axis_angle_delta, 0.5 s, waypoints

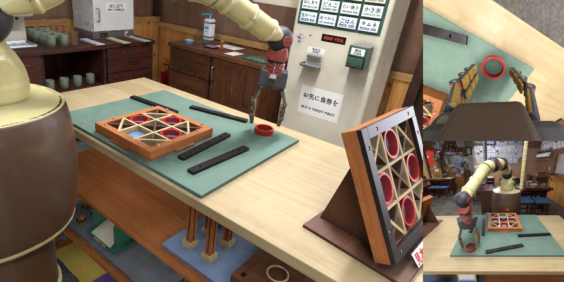R 791 -302 65, -1 1 -100, 51 -86 -2, 82. Base. Camera -249 -889 507, 71 56 -42, 65 -76 8

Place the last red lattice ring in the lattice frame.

position: 0.0 0.2 -2.1; rotation: -0.65 -0.76 -0.03 0.7
